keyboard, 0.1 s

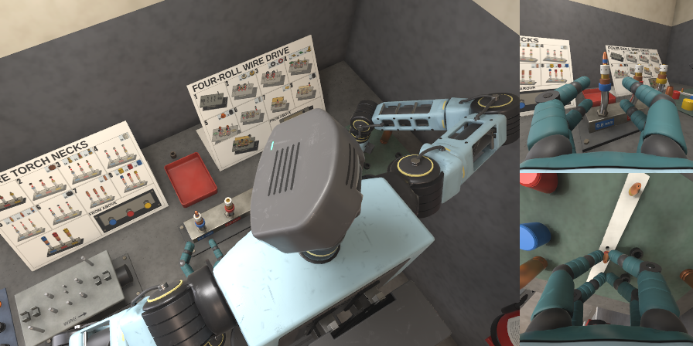R 263 1036 644, 0 100 0, 62 0 78, 4, tips 18 -10 130, 19 10 131, -19 6 130, -19 -6 130. L -172 959 336, -11 -22 97, 99 0 11, 42, tips 19 29 131, 19 -30 132, -19 -29 131, -19 29 131. Base. Camera 1079, -2 86 50, 100 2 0

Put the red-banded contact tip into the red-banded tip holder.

R> r13 q4 x4 L> x1
